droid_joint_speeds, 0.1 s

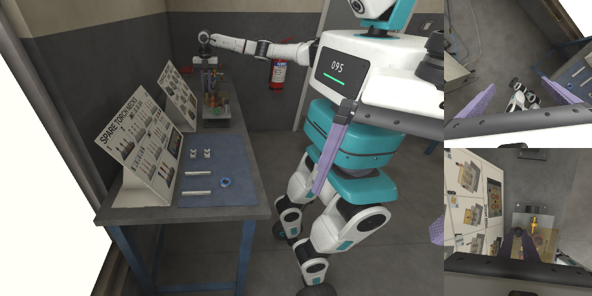R joints 71 66 -54 58 -106 101 86, 473 -597 147, 0 0 -100, -99 14 0, 21. L joints 155 79 -121 118 -64 114 -89, 306 378 323, 0 0 -100, 76 -65 0, 128. Torso joints 389. Base. Camera 532 523 542, -11 -80 -59, -99 13 1

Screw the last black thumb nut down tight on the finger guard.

[-0.05, -0.02, 0.11, -0.03, -0.05, 0.03, 1.89, 0.89, 0.00, 0.00, 0.00, 0.00, 0.00, 0.00, 0.00, 0.00, 0.000, 0.000, 0.000, 0.00]
